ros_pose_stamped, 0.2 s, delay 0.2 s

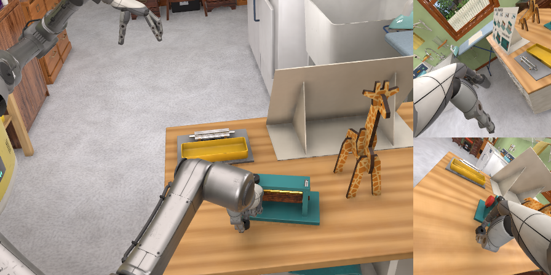R 655 -204 43, 0 0 -100, 50 87 0, 6, tips 17 41 131, 16 77 134, 7 48 68, -11 47 60. L 490 463 266, 0 0 -100, -100 0 0, 104, tips 9 10 133, 25 -112 135, 6 -113 135, -11 -113 131. Camera 510 -903 758, 10 83 -55, 98 -17 -8
right_pose: {position: {x: 0.6553, y: -0.2043, z: 0.0429}, orientation: {x: 0.259, y: 0.966, z: 0.001, w: 0.001}}
right_gripper: {position: 0.0055}
right_thumb: {thumb_x: 0.0172, thumb_y: 0.0408, thumb_z: 0.1314}
right_index: {index_x: 0.0155, index_y: 0.0768, index_z: 0.1344}
right_middle: {middle_x: 0.0074, middle_y: 0.0483, middle_z: 0.0680}
right_ring: {ring_x: -0.0107, ring_y: 0.0466, ring_z: 0.0602}
left_pose: {position: {x: 0.4901, y: 0.4635, z: 0.2662}, orientation: {x: 0.707, y: -0.707, z: 0.000, w: 0.001}}
left_gripper: {position: 0.1037}
left_thumb: {thumb_x: 0.0088, thumb_y: 0.0099, thumb_z: 0.1331}
left_index: {index_x: 0.0249, index_y: -0.1125, index_z: 0.1348}
left_middle: {middle_x: 0.0065, middle_y: -0.1126, middle_z: 0.1353}
left_ring: {ring_x: -0.0114, ring_y: -0.1133, ring_z: 0.1313}

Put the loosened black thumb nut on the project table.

right_pose: {position: {x: 0.6520, y: -0.2052, z: 0.0274}, orientation: {x: 0.259, y: 0.966, z: 0.001, w: 0.002}}
right_gripper: {position: 0.0000}
right_thumb: {thumb_x: 0.0172, thumb_y: 0.0769, thumb_z: 0.1113}
right_index: {index_x: 0.0275, index_y: 0.0168, index_z: 0.0984}
right_middle: {middle_x: 0.0074, middle_y: 0.0483, middle_z: 0.0679}
right_ring: {ring_x: -0.0107, ring_y: 0.0467, ring_z: 0.0609}
left_pose: {position: {x: 0.4902, y: 0.4636, z: 0.2661}, orientation: {x: 0.707, y: -0.707, z: 0.000, w: 0.002}}
